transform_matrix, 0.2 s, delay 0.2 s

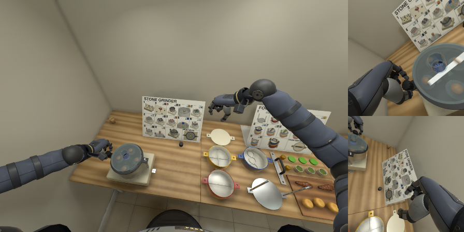R 530 -200 377, 0 0 -100, 70 71 0, 27, tips 14 18 124, 15 75 126, 6 44 74, -10 40 66, -22 39 60. L 438 353 178, -1 -1 -100, -99 11 1, 17, tips 12 -24 125, 18 -68 125, 7 -44 70, -10 -42 62, -22 -40 56. Base. Head 0 49. Camera 128 0 833, 66 0 -75, 0 -100 0
right matrix: -0.712 0.702 -0.002 0.530 0.702 0.712 -0.002 -0.200 0.000 -0.003 -1.000 0.377; gripper: 0.027; thumb: 0.014 0.018 0.124; index: 0.015 0.075 0.126; middle: 0.006 0.044 0.074; ring: -0.010 0.040 0.066; little: -0.022 0.039 0.060
left matrix: -0.113 -0.994 -0.007 0.438 -0.994 0.113 -0.008 0.353 0.008 0.006 -1.000 0.178; gripper: 0.017; thumb: 0.012 -0.024 0.125; index: 0.018 -0.068 0.125; middle: 0.007 -0.044 0.070; ring: -0.010 -0.042 0.062; little: -0.022 -0.040 0.056
base: 0.000 0.000 0.000
head: 0.001 0.850

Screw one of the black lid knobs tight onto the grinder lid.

right matrix: -0.712 0.702 -0.002 0.531 0.702 0.712 -0.002 -0.199 0.000 -0.003 -1.000 0.377; thumb: 0.014 0.017 0.124; ring: -0.010 0.040 0.065; little: -0.022 0.040 0.059
left matrix: -0.113 -0.994 -0.007 0.438 -0.994 0.113 -0.008 0.353 0.009 0.006 -1.000 0.178; gripper: 0.000; thumb: 0.018 -0.042 0.121; index: 0.017 -0.051 0.122; ring: -0.010 -0.042 0.063; little: -0.021 -0.040 0.056
head: -0.001 0.848
